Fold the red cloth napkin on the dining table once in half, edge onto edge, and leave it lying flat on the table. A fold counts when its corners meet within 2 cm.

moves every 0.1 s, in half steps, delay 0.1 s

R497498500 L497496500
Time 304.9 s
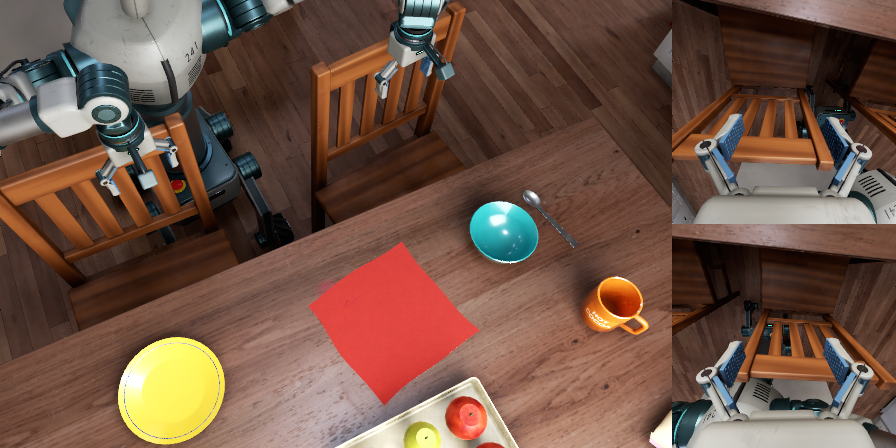C563 R423717384500600500417500444096e347682371 L540723446500600500417500444096e533696521

R497490502e516522481 L496488501e511514487
R495472506499500498500e535548460 L495470503499500498500e520528476
R495458506e549552458 L496456505e515510480
R495452503e544528476 L496450505e502476486
R498458501e524494495 L496454501e496460491
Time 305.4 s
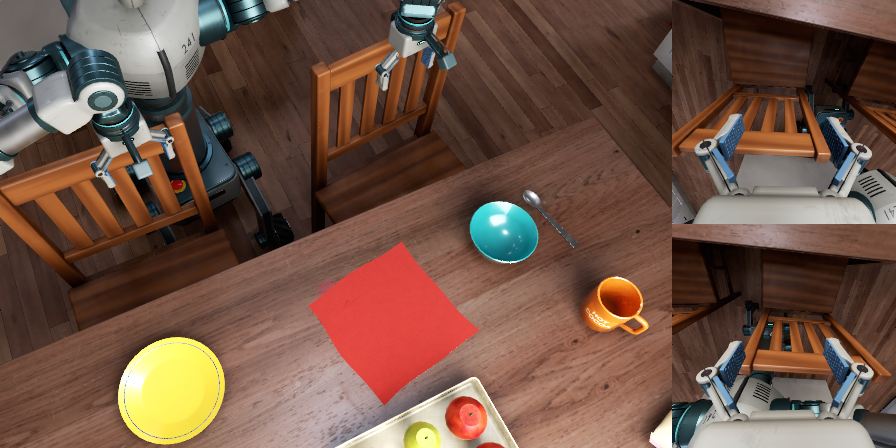C563 R422708385501600499417500444096e354690364 L539713446500600499417500444096e535696518

R499474498501500502500e510482503 L498472497e496468491
R499490496e506492501
R501500494 L500500497501500502500
hold
R497496502500500500500
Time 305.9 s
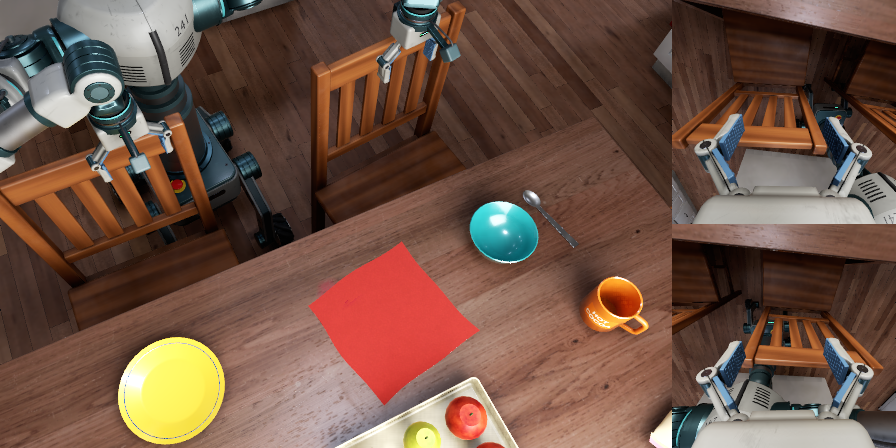C563 R423706384500600500417500444096e355688364 L540712446499600500417500444096e534692518

hold
R500498500500498500495 L496496498499500498495
R519512489498496497500e507494503 L498508480498494497500
R544526479495492493488e509486506 L500524458497486492489e498490477
R564538469494488492500e520482508 L500536441496480491500
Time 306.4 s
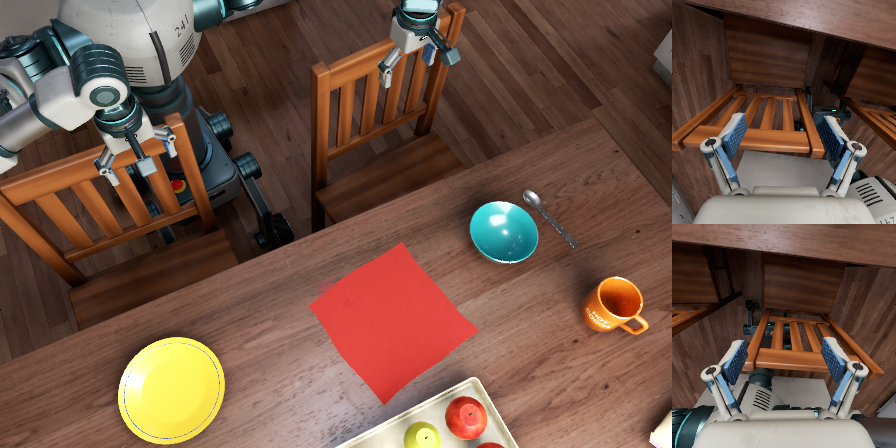C563 R428709382501600499419500442085e356686365 L540715441502600499420501440084e534691515

R575546464492484489493e529480509 L500538431492478489492
R580550460491482487500e537496503 L501542426492476489500
R580548460491484487492e547516496 L499544427492476489492
R580550460491484487500e554528493 L499544427492476489500
R579550463489484488492e553532495 L502542427491476487492
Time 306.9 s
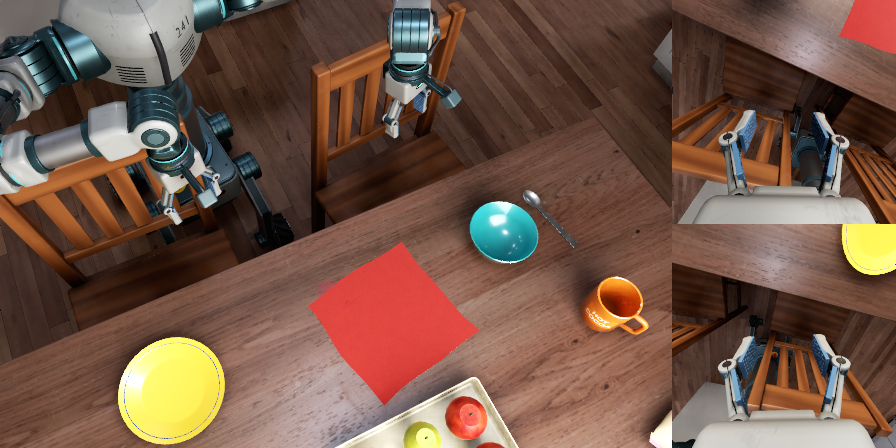C563 R452725370512599492430503429068e367686366 L541729419514599495438505422067e534690502

R579550463491484487500e554534496 L501544428491476487500
R581552462491482487493e555534498 L499546427492476489492
R581552462491482487500 L501544426491476487500
R579550466491484487493 L501544428491476487492
R579550466491484487500 L499544430492476489500
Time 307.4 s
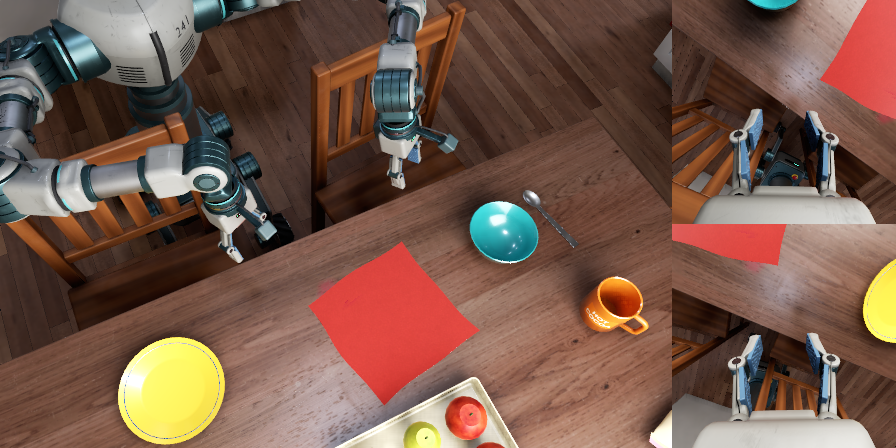C563 R472738361521597488441503419051e381695366 L542741401525597493455505411048e531692485

R579552463489484488500 L499546430492476489500
R579554463489482488500 L501548428491476487500
R578552464491482487500 L502546430491476487500
R576554465491484487500 L501548433491476487500e464526422
R574554467491484487500 L500548434491478487500
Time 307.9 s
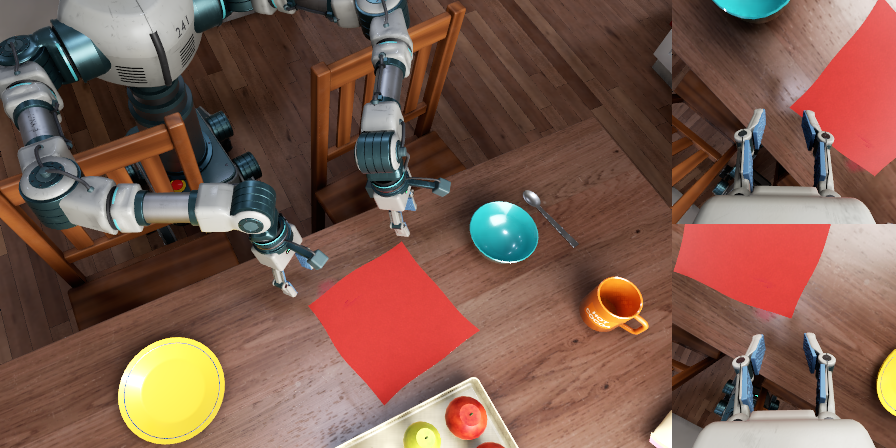C563 R494753350532594486455502411050e397706370 L543755382536593494478503403048e524698466

R564548472492486489500 L498544445492480489500
R548536478493490490500 L498534460493484490500
R525520490493494493500 L498516480
L498502494498498497500
hold
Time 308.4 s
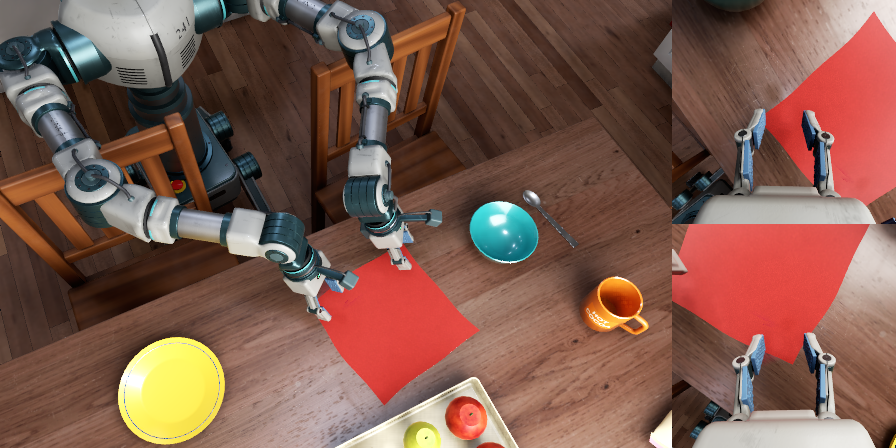C563 R505762345539591484462500407051e406713375 L543763372543590495489500401048e518703455

R497496502
hold
hold
L497494502
R495494503 L495492503
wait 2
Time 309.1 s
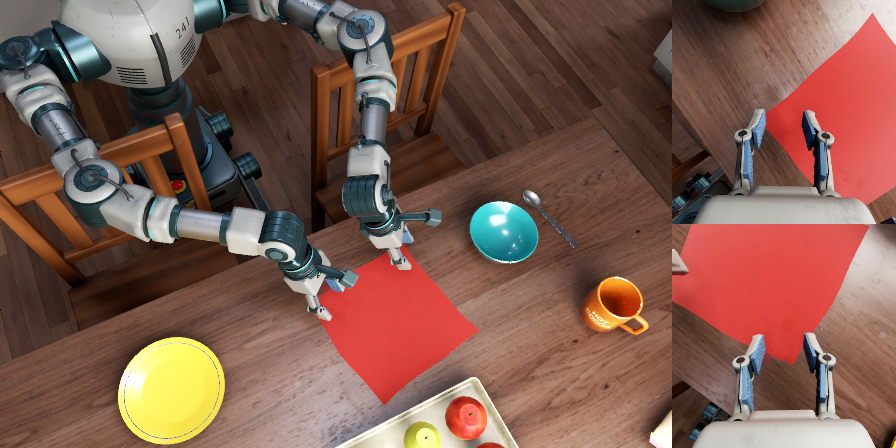C563 R505762346539591484462500407051e406713374 L543763373543590495489500401048e518703456

hold
R500520500502494499500 L502520503
R502544499502488499500 L509544506
R502550499 L508548504
R500534500500496500492 L501534502500500500493
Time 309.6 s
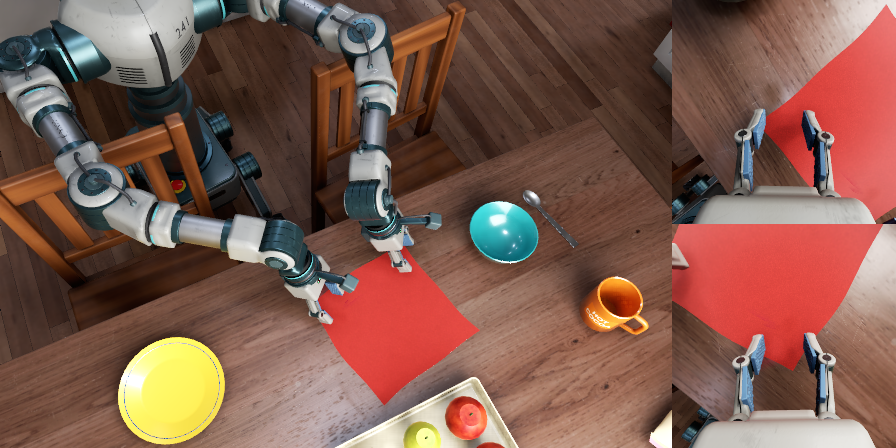C563 R506770345540591487467501406051e407718375 L544770373543590495489500401048e519707456

R498514504 L494520502
R500512503500500500490 L494520499501500502490
R502514503501500502490 L493520497501500502490
R504514502501500502490 L493520493501500502488
R506514501501502502490 L493520493
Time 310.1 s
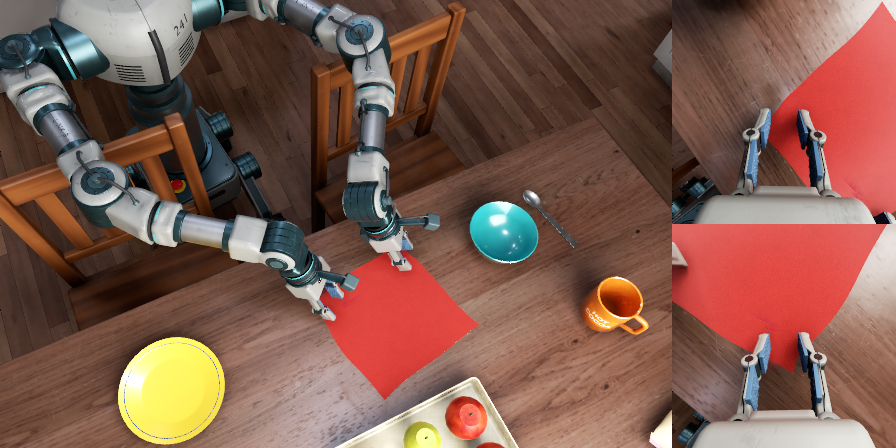C563 R506770347541590486468500405032e408718376 L543770373544590495489499401028e519708455

R506514501501502502490 L493520493502500503490e490508485
R507514500500500500490 L493520493
R507514500500500500490 L491520494501500502490
R506514501500500500492 L492520496
R507514503500500500492 L492520496502502503493
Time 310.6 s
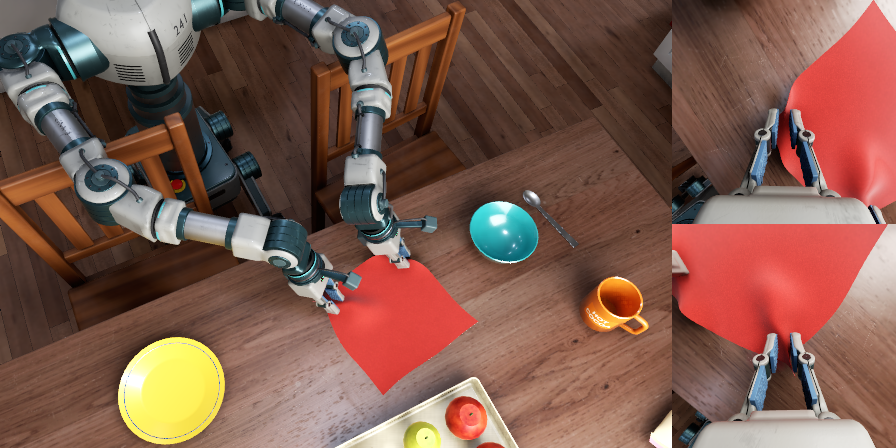C563 R507770347541590486468500405010e409718377 L542770372544590495490499401010e517707453

R510514503501500502494 L489522495502502503494
R510514503 L490520497
R508514504500500500495 L490520497
L494520499502500503495
L497520500
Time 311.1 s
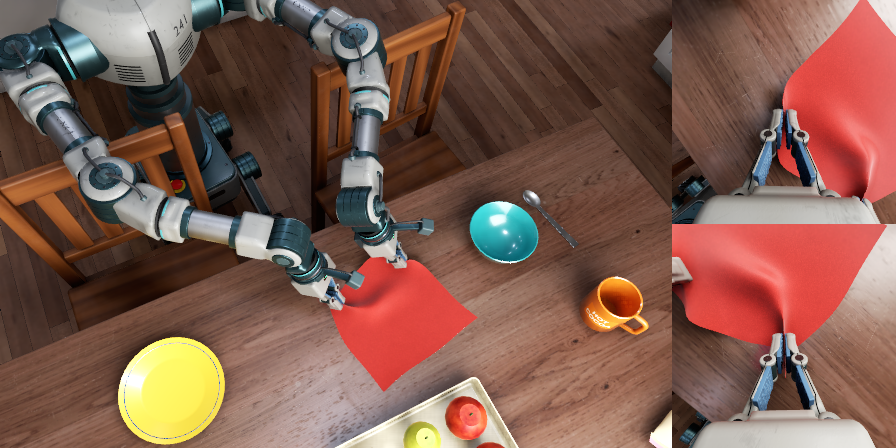C563 R508770348540591486467500405002e410718378 L541770371544590494490499401002e517708453

hold
hold
R496490508501508502500 L493496505501500504500
R485466513503516500500 L485468506500498507500
R470430519503522500500 L477428509496498508500
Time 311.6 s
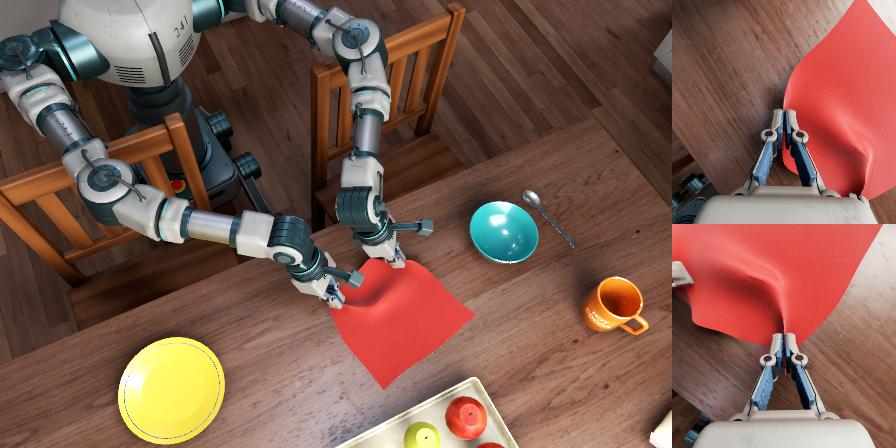C563 R507766349538591484460501408002e408716376 L539767371540591495490498400002e517706454

R454406525502526503500 L467396512493498507500e499450513
R446406528503528505500 L462396515494496509500e495452511
R445416529506528505500 L459404512495496511500e494462509
R442420529506528505500 L455408510495498511500e493464507
R439422531505528504500 L453408514494498509500e489460508
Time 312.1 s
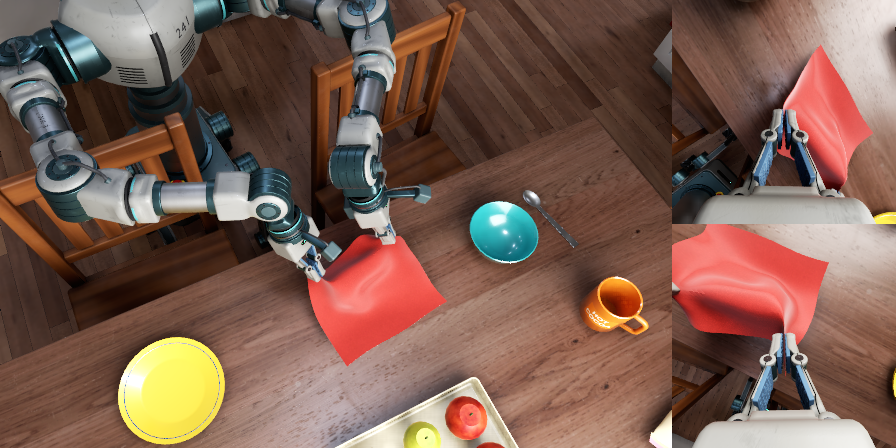C563 R495745356531592478440501420002e398700371 L530742373533594490493492401002e518693460

R435422536505530504500e469450498 L449406514494496509500
R432428536503530505500e470450499 L444412515495496511500
R431434537505530507500e468454503 L440416516495498511500
R426440541506530505500 L437422518494498509500
R423442540505530504500 L431426520494496509500
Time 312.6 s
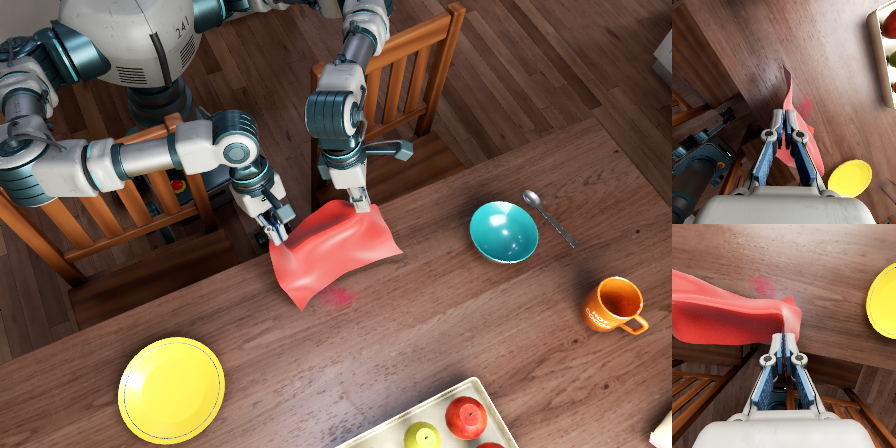C563 R475725367522594473419502442002e386686371 L513716378525596484497485401002e515681464

R423446540503528505500 L428430519497496510500
R432456536505524507500 L435444519496498508500
R446468528505520507500 L447460515497498507500
R467482516502512503500 L471480508
L491494501
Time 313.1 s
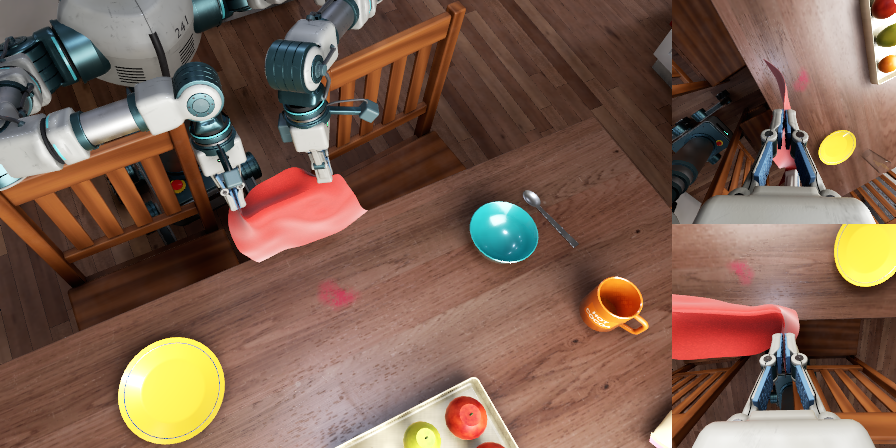C563 R461716374515595472410501456002e378679371 L500705382520596482500482402002e513675465

R498498501501502502500
hold
hold
hold
hold
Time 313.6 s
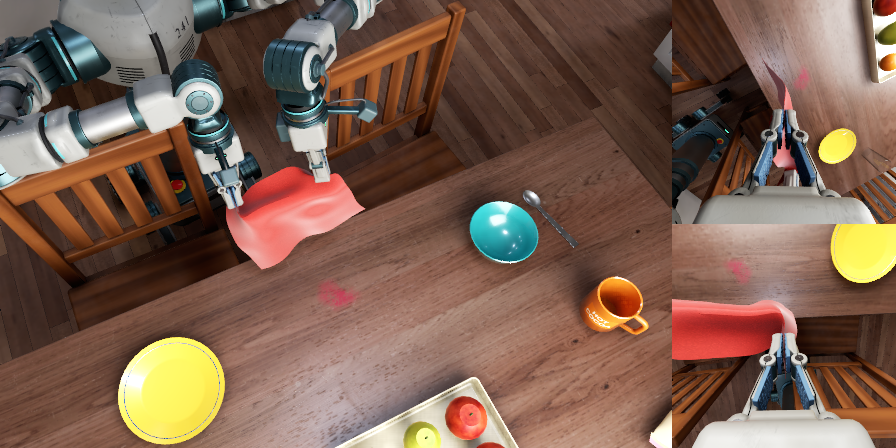C563 R462716374514595473410501456002e378679371 L500706381519597483500482402002e512675465

hold
hold
hold
hold
hold
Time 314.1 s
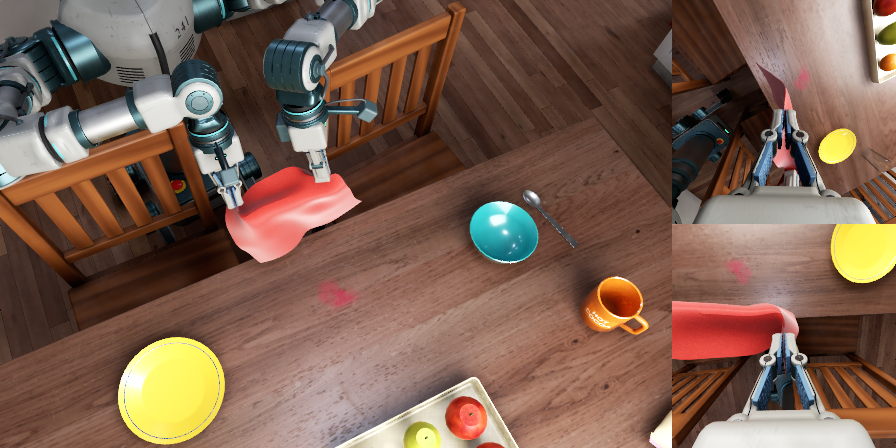C563 R462717374514595473410501456002e378679371 L500706381519597483500482402002e512675465

hold
hold
hold
hold
hold
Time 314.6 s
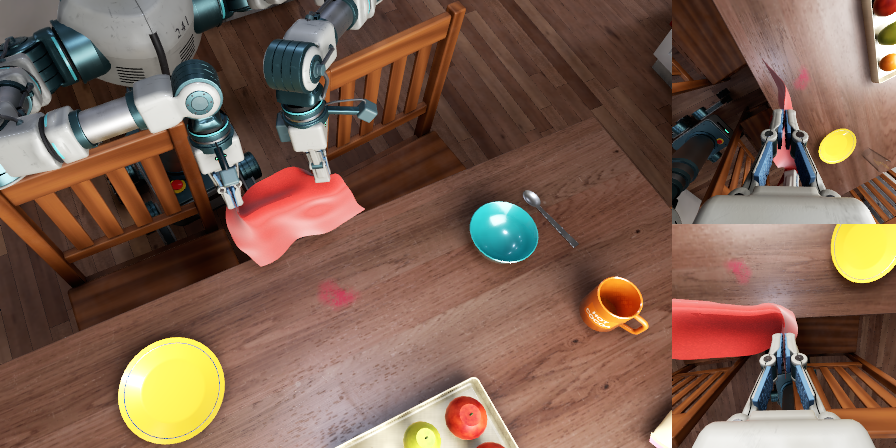C563 R462717374514595473410501456002e378679371 L500706381519597483500482402002e512675465

hold
hold
hold
hold
hold
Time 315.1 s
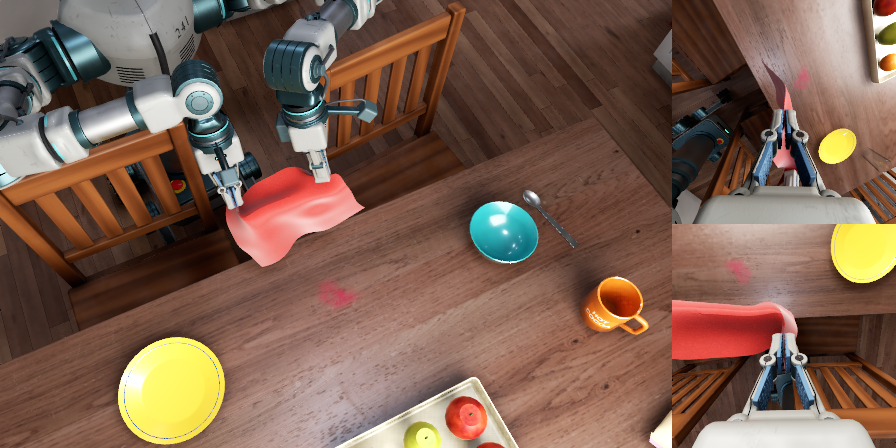C563 R462717374514595473410501456002e378679371 L500706381519597483500482402002e512675465

hold
hold
hold
hold
hold
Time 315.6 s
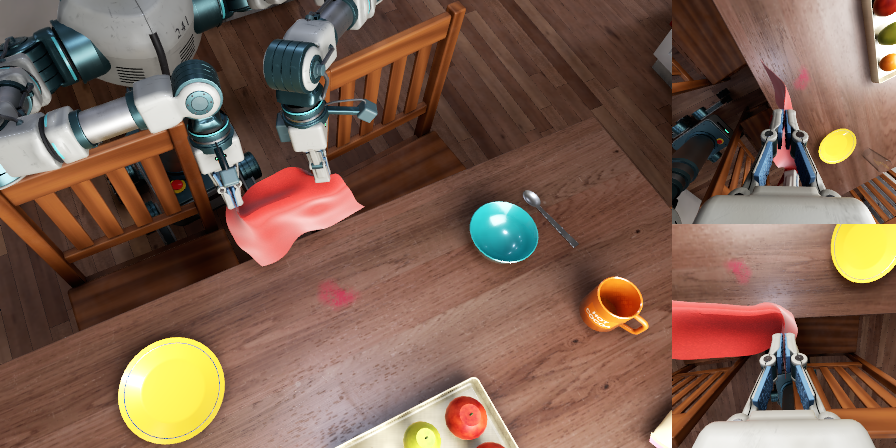C563 R462717374514595473410501456002e378679371 L500706381519597483500482402002e512675465

hold
hold
hold
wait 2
R505520494500498500500 L505520497498498501500
R512546486498496501500 L513544491498494501500
